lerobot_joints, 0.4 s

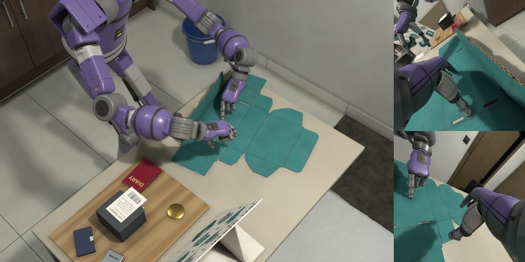R joints 73 26 -26 67 77 -65 -49, 646 -136 898, 16 26 -95, 53 79 30, 49, tips 15 3 124, 15 91 126, 6 44 75, -10 40 66. L joints 66 20 -35 77 67 -79 -56, 537 60 812, 2 -1 -100, -12 99 -1, 71, tips 13 12 123, 14 -104 124, 6 -45 65, -10 -42 58. Torso joints 424. Base. Camera 1220 -1008 2246, -39 49 -78, 80 60 -3
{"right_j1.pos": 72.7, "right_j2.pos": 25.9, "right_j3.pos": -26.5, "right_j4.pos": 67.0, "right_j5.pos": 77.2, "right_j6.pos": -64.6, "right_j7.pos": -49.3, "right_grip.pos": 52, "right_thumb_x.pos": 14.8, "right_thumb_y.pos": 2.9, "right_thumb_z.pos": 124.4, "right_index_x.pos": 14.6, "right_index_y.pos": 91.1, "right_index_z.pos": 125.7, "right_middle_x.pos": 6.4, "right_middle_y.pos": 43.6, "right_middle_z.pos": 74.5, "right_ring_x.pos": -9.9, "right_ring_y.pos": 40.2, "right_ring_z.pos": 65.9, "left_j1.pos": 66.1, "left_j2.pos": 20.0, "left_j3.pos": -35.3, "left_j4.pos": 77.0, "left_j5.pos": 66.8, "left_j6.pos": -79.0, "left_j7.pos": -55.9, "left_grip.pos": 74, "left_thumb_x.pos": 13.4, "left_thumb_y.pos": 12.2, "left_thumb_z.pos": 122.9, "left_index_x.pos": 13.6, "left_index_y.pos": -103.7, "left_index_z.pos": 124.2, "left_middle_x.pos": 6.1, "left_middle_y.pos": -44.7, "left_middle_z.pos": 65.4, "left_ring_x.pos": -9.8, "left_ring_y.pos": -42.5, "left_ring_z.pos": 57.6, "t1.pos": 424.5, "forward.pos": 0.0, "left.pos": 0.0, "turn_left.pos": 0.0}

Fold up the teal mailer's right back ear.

{"right_j1.pos": 73.5, "right_j2.pos": 22.2, "right_j3.pos": -27.1, "right_j4.pos": 56.0, "right_j5.pos": 73.8, "right_j6.pos": -58.0, "right_j7.pos": -52.8, "right_grip.pos": 52, "right_thumb_x.pos": 14.5, "right_thumb_y.pos": 3.1, "right_thumb_z.pos": 124.5, "right_index_x.pos": 14.7, "right_index_y.pos": 91.0, "right_index_z.pos": 125.7, "right_middle_x.pos": 6.5, "right_middle_y.pos": 43.7, "right_middle_z.pos": 74.9, "right_ring_x.pos": -9.4, "right_ring_y.pos": 40.2, "right_ring_z.pos": 65.7, "left_j1.pos": 65.5, "left_j2.pos": 19.7, "left_j3.pos": -35.6, "left_j4.pos": 75.0, "left_j5.pos": 66.7, "left_j6.pos": -78.3, "left_j7.pos": -57.3, "left_grip.pos": 59, "left_thumb_x.pos": 14.6, "left_thumb_y.pos": -1.6, "left_thumb_z.pos": 126.8, "left_index_x.pos": 14.8, "left_index_y.pos": -92.1, "left_index_z.pos": 128.1, "left_middle_x.pos": 6.1, "left_middle_y.pos": -43.7, "left_middle_z.pos": 69.4, "left_ring_x.pos": -9.8, "left_ring_y.pos": -40.5, "left_ring_z.pos": 60.5, "t1.pos": 423.7, "forward.pos": 0.0, "left.pos": 0.0, "turn_left.pos": 0.0}
